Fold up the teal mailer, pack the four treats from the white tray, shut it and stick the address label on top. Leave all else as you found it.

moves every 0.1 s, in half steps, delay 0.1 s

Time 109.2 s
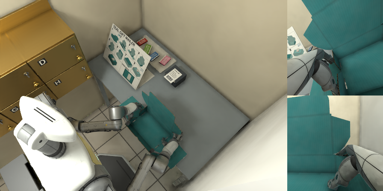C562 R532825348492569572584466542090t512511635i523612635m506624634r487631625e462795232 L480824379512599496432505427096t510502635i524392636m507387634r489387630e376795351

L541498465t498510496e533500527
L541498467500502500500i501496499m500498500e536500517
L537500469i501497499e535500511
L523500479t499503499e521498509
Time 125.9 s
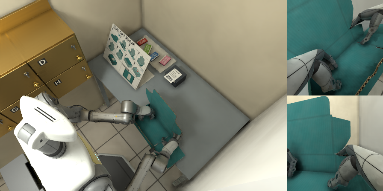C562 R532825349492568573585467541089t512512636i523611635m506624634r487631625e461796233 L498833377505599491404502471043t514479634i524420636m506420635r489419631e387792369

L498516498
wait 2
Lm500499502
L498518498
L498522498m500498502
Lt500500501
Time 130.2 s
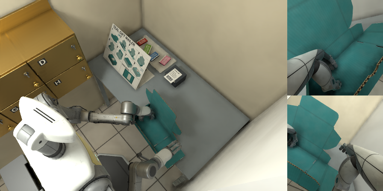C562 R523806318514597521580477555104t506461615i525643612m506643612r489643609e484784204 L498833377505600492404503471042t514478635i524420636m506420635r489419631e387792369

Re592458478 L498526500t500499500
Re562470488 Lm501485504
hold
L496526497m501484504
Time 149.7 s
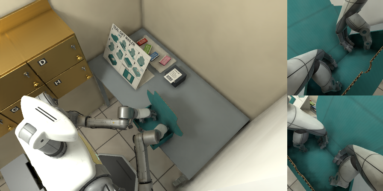C562 R515825352497600500565502576048t513519634i524582635m506584635r489584631e495791241 L503831374525597498407524473047t513481634i524418636m506418635r489417631e381794361

R505520505530496484500 Lt500498500
R505520505528496486500
R502514502519496491500
hold
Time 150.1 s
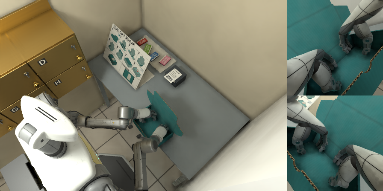C562 R517828354507598520562480576047t513519634i524583635m506582635r489583631e489792234 L503831374525597498407524473046t514480634i524418636m506418635r489417631e381794361

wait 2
Lt500499501
Lt500500501
R498498498
R496498497
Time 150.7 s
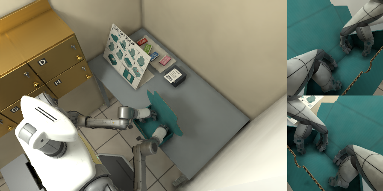C562 R517829354508597522561478576047t513519634i524583635m506582635r489583631e488792233 L503831374525597498407524473046t514480634i524418636m506418635r489417631e381794361

hold
R498498500
hold
Lt500501500
R504500503 L504502503
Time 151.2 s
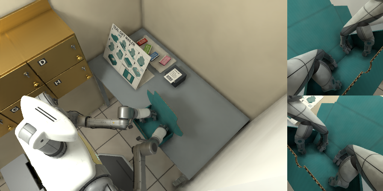C562 R516828354508597522561478576047t513519634i524583635m506582635r489583631e488792233 L503831374525597498407524473046t514480634i524418636m506418635r489417631e381794361

R513498508 L511502508500502500500
R522498513500502502500 L520502513
R528500514 L526502516498502500500t500500499
R536500515 L534502517498504500500t500500499
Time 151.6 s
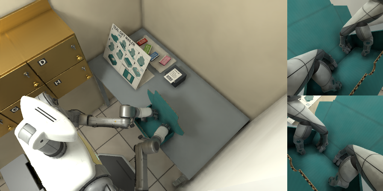C562 R521829357507597522562478575047t513519634i524583635m506582635r489583631e491792236 L507831376525597496406523474046t513480634i524418636m506418635r489418631e385794364

R550498519 L548502521500504500500
R560498520e545488526 L558502522500504500500
R563498523500502498500e547486527 L561502525500504500500
R563498523 L561502525500504500500t500502501
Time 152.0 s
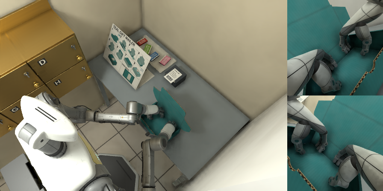C562 R533829362508597522562478575047t513519634i524583635m506582635r489583631e500790241 L519831381524597495405522477045t514479633i524418636m506418635r489418631e397791370

R563498525 L563504527
R563498525500502500500 L563504527500504498500r500499500
R565498525 L561506525500504498500e562472531
R556500522 L554506521500504498500t499503501e553468540
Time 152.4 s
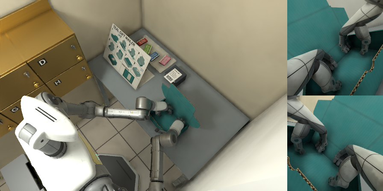C562 R548829367508597521563478575047t513519634i524583635m506582635r489583631e509786248 L533831387524597494405522479045t514479634i524418636m506418635r489418631e411786377

R540500516502504498500 L540506520500504498500r500498501e540472536
R529498512 L528508516500504498500t499504501e531480522
R523496511500504498500 L524508513500504498500
R517498508500504500500m500501500 L517508508t499504501
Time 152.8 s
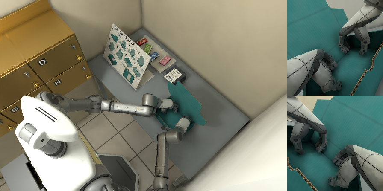C562 R555829371509597522564477573047t513519634i524583635m506582635r489583631e512784253 L541831391524597493404522482045t514479634i524418636m506418635r489417632e419781383

R509500505m500501501 L507508505500502498500t499505501r500499499
R502500500
hold
L496510499
R494486497498500500500m500500499 L492500499500500502500t499509500i500497500m500497500r500495500
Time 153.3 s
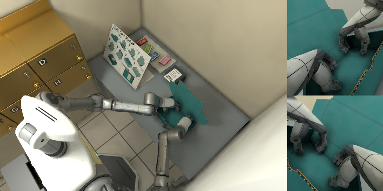C562 R557829371509597522565477572047t513519634i524583635m506583636r489583631e512784254 L542831391524597493404523483045t514479634i524418636m506418635r489418631e420780383

R489462492495502503500 L482486498499498510500t498513500i500494500m500493500r500490500
R479440479491502507500 L475460494498494514500t497517499i500491500m500491500r500487500
R465424463487504508500e529484478 L469434494498488512500t498510499i500491500m500490500
R455426443487506508500e519488466 L460422495501482510500t500502500r500496500
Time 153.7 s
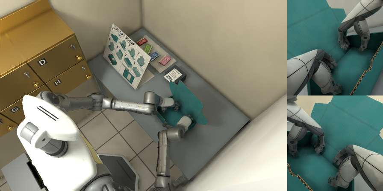C562 R554820368506598517567483572047t513519634i524583635m506583635r489583631e515782250 L538826391517598493403515479068t511494634i524410636m506410635r489406631e418780385

R448444426489506505500e500498454 L452422499505478509500
R445466414492506503500e486504438 L447426507507476509500
R448484408494504501500 L444430512507476507500t500499500
R449496404494502499500 L441434516507478505500
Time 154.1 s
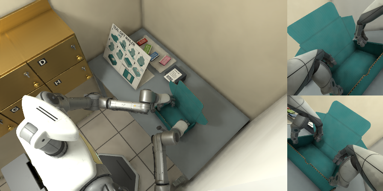C562 R543809351504599511571489570047t513519634i524583635m506583635r489583631e512783236 L528809392513599498408511463072t511494634i524406636m506405636r489404631e413782385

R449506404 L439436518509480505500
R449514404496500497500 L437440520511482506500
R449520404497500495500 L434444521511484506500e479496517
R449526404499500496500 L430448525511484506500e477494519
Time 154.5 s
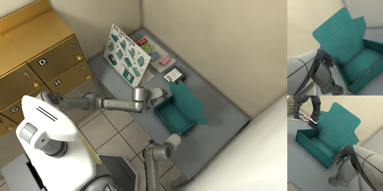C562 R532811330506599509571489569047t513519634i524583635m506583635r489583631e501783215 L514796396510599507414512451072t511494634i524406636m506405635r489404631e408782387

R451530404 L428450526514482504500e475496517
R454534407498502498500e438472407 L430456527514482504500
R457534413499502496500e439470417 L434464525513484506500
R466526437 L451476520509490505500
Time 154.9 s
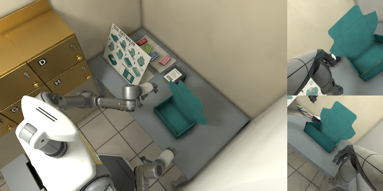C562 R523818310509599508571488569047t513519634i524583635m506583635r489583631e487777194 L499786402506598517420515442072t511493634i524406636m506405635r489404631e402782390

R484514470
L494496503502498502500
R500500502
hold
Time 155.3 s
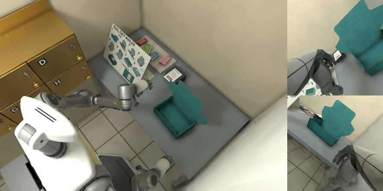C562 R520821304510599508571487569047t513519634i524583635m506583635r489583631e484776191 L495784404504598521422516440072t511493634i524406636m506405635r489404631e401781391

hold
hold
R496498499 L494496499
R496498499 L492496499
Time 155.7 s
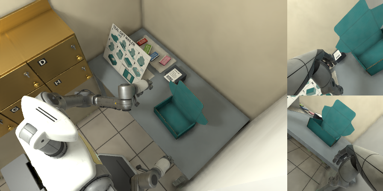C562 R519821304510599508571488569047t513519634i524583635m506583635r489583631e484776191 L495784404503598521422516439072t511493634i524406636m506405635r489404631e401781391

hold
hold
hold
R498496500 L498496498
R498486500e502486502 L498486498e502486498
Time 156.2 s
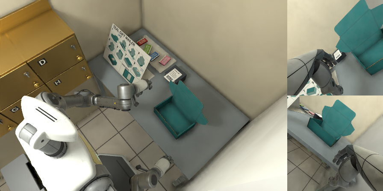C562 R519821304509599508571488569047t513519634i524583635m506583635r489583631e484776191 L494784404503598521422515439072t511493634i524406636m506405635r489404631e401781391

R498470500e502468500 L498470500e500470498
R498456498e502458500 L498456500e502458500
R498446498e504458501 L496446499e508456503
R498448500e506460503 L498448500e506456503
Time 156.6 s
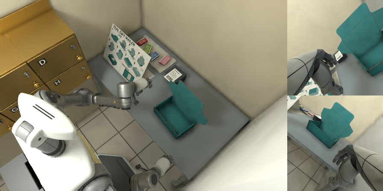C562 R519813304509599508571488569047t513519634i524583635m506583635r489583631e484768191 L494776404503598521422515439072t511493634i524406636m506405635r489404631e401774391

R498456500e504460503 L498456500e504458501
R498462500e502460502 L498462500e500460500
R498462500e502460502 L498460500e500460500
R498462500e500460502 L496462499e498460500
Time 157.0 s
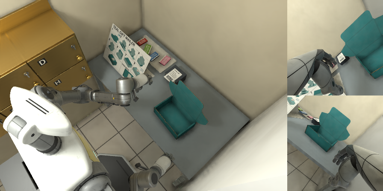C562 R519804304509599508571488569047t513519634i524583635m506583635r489583631e484759191 L494767404503598521422515439072t511493634i524406636m506405635r489404631e402764391

R498472500e498464502 L496474499e494464497
Re498482502
L498498500
hold
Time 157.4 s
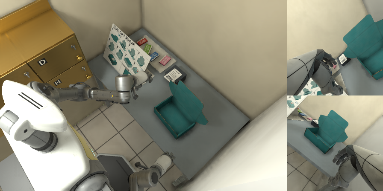C562 R519799304509599508571488569047t513519634i524583635m506583635r489583631e484754191 L494762404503598521422515439072t511493634i524406636m506405635r489404631e400760390

hold
hold
B501501499
B507503496
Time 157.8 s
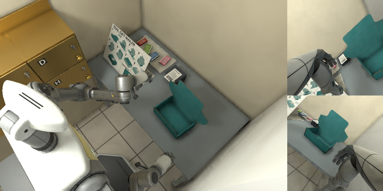C562 R519799304509599508571488569047t513519634i524583635m506583635r489583631e484754191 L494762404503598521422515439072t511493634i524406636m506405635r489404631e401760391

B516506491
B526510486
B536514480
B544518475
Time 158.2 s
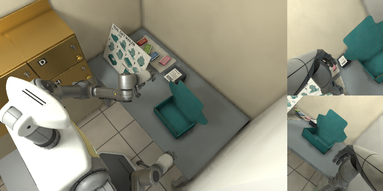C562 R524799307510599508574487566047t513519634i524583635m506583635r489583631e485754198 L502762408504598521420516442072t511494634i524406636m506405635r489404631e411760401

B550520472
B554521470
B557522469
B557522468
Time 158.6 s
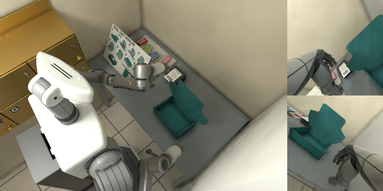C562 R538799320510599507579488560047t513519634i524583635m506583635r489583631e490754214 L525762422506598520415515449072t511493634i524406636m506405635r489404631e434760423

B556521469
B553520471
B548519473
B540516477
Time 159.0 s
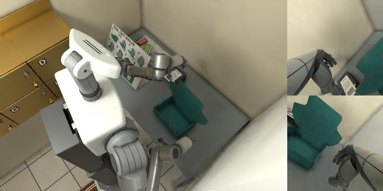C562 R554799330511599506584488552047t513519634i524583635m506583635r489583631e496754228 L551763433507598519411515457072t511493634i524406636m506405635r489404631e459760441

B532513482
R495498495 B523509487
B513505493
hold
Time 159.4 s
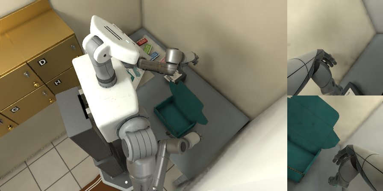C562 R563799335511599505587488548047t513519634i524583635m506583635r489583631e498754235 L564763438508598519409515462072t511493634i524406636m506405635r489404631e471760449

hold
hold
hold
hold
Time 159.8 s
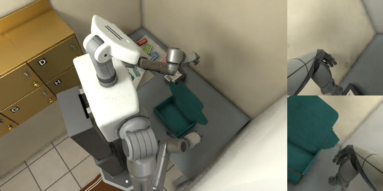C562 R562799334511599505587487548047t513519634i524583635m506583635r489583631e499754235 L564762438509598519409516462072t511493634i524406636m506405635r489404631e471760449

hold
hold
hold
L486524514500510498500t500501500i500498500m500499500
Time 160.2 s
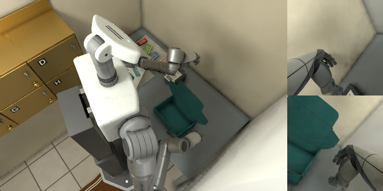C562 R563799335511599505587488548047t513519634i524583635m506583635r489583631e499754235 L565762438509598519409515462072t511493634i524406636m506405635r489404631e471760449

L476552531500522498500
L467568548498528498500
L462574557498532498500
L462572559498536500500
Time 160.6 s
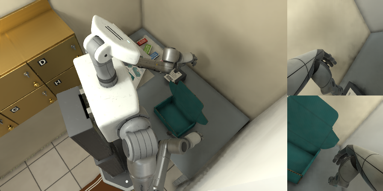C562 R563799334511599505587488548047t513519634i524583635m506583635r489583631e499754235 L560774445512598517404516477074t511494634i524404636m506404635r489404631e451759458

L464566560496536499500
L467558562496534501500
L467550564495534503500e444432569
L466540568495536503500
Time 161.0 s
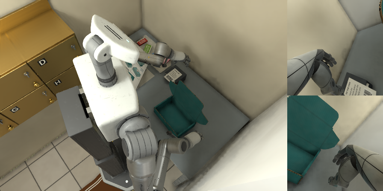C562 R563799335511599505587488548047t513519634i524583635m506583635r489583631e499754235 L554788459515598512401514503074t511494634i524404636m506404635r489404631e436747471

L466532572495536503500
L468524574495534505500
L468520574495534507500
L467516576495534509500
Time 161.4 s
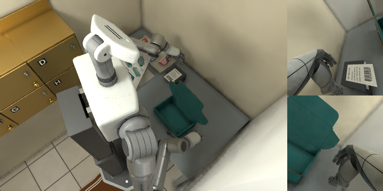C562 R563799335511599505587488548047t513519634i524583635m506583635r489583631e499754235 L547795474513599505405511529074t511494634i524404636m506404635r489404631e433726487

L467516582497532510500
L466520586497532510500e540424536
L466528584496532512500
L470546571497528510500
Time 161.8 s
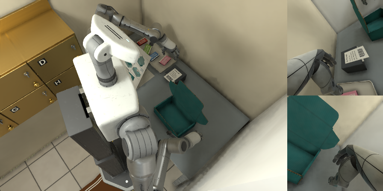C562 R563799335511599505587488548047t513519634i524583635m506583635r489583631e499754235 L540801492507600501415505552074t511494634i524404636m506404635r489404631e440710495

L476562557499522508500
L485566534499514506500
L494558513499508504500
L498534502
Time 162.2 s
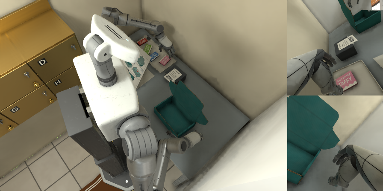C562 R563799335511599505587488548047t513519634i524583635m506583635r489583631e499754235 L536814502502600498423503564074t511494634i524404636m506404635r489404631e448720491

L498510498
L498498500
hold
L498502500
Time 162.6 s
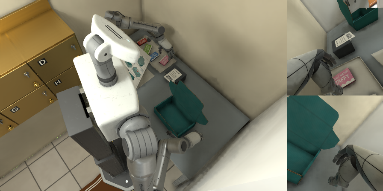C562 R563799335511599505587488548047t513519634i524583635m506583635r489583631e499754235 L535817503501600498423502564074t511494634i524404636m506404635r489404631e448721491

L498524500
L496544501502498500500
L496550501
L496544501
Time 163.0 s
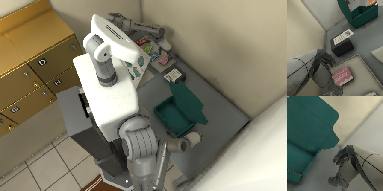C562 R563799335511599505587488548047t513519634i524583635m506583635r489583631e499754235 L535824503501600499423502564074t511494634i524404636m506404635r489404631e451727488

L498536500
L498528498
L500516498
hold
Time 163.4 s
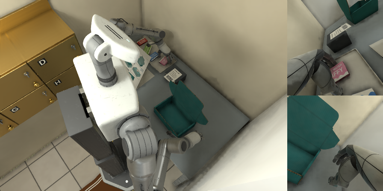C562 R563799335511599505587488548047t513519634i524583635m506583635r489583631e499754235 L535832503501600499423502564074t511494634i524404636m506404635r489404631e455731485

hold
L498500498
Lt500499500i500501500m500502500r500502500
L498498498t501496500i500504500m500505500r500505500
Lr500505500
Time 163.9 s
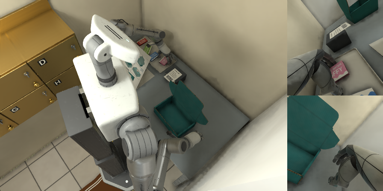C562 R563799335511599505587488548047t513519634i524583635m506583635r489583631e499754235 L535832504502600499423502564073t511494634i524404636m507405635r489405631e454731485

Lt501496500i500504500m500505500r500505500
Lt501496500i500504500m500505500r500505500
Lt501496500i500504500m500505500r500505500
Lt501496500i500504500m500505500r500505500
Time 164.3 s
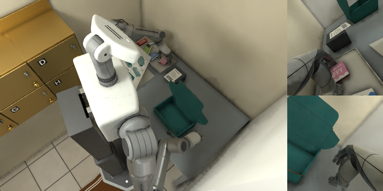C562 R563799335511599505587488548047t513519634i524583635m506583635r489583631e499754235 L535832503501600499423502564063t512488634i524408636m507412635r489412631e454731485

Lt501496500i500505500m500505500r500505500
Lt501496500m500505500r500505500
Lt500501500i500505500m500505500r500505500
Li500505500m500499500r500499500
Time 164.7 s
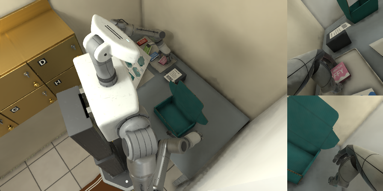C562 R563799335511599505587488548047t513519634i524583635m506583635r489583631e499754235 L535832503501600499423502564055t513486634i524412636m507417635r489417631e454731485

Li500505500m500499500r500499500
Li500505500
Li500505500
Li500505500
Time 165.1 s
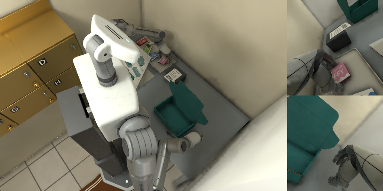C562 R563799335511599505587488548047t513519634i524583635m506583635r489583631e499754235 L535832504501600499423502564054t512487634i525417636m507416636r489417631e454731485

Li500502500
Lt500493499i500503499m500502499r500501500
L498498500t501487499i500506499m500504499r500502500
Lt501484498i500508498m500504499
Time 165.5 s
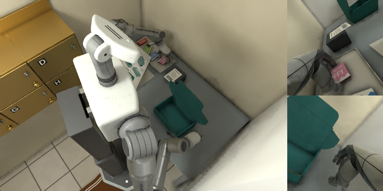C562 R563799335511599505587488548047t513519634i524583635m506583635r489583631e499754235 L535832504501600499423502564051t513485634i525418635m507417635r489417631e454731485

Lt501485499i499509499r500503500
Lt501485498i499510499m500505499
Lt501485498
L503498496t501485498r500503499
Lt501485498
Lt501485498
